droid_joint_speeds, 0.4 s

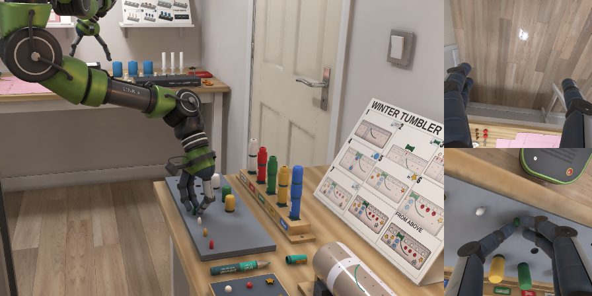R joints -9 -10 82 -38 -68 -89, 383 -226 21, -3 6 -100, -37 93 7, 9, tips 0 -14 145, 12 13 146, -12 13 146. L joints 65 32 64 -38 -110 -74, 253 741 238, 0 0 -100, -100 0 0, 126, tips 0 75 145, 12 -74 147, -12 -74 147. Torso joints 841. Base. Camera 72 -1178 519, 34 88 -33, 93 -36 2

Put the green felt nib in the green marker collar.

[0.00, -0.01, 0.00, 0.00, 0.00, 0.00, 0.95, 0.000, 0.005, 0.002, 0.000, -0.008, 0.002, 0.000, -0.007, 0.001, 0.00, 0.00, 0.00, 0.00, 0.00, 0.00, 0.00, 0.000, 0.000, 0.000, 0.000, 0.000, 0.000, 0.000, 0.000, 0.000, 0.000, 0.000, 0.000, 0.000]
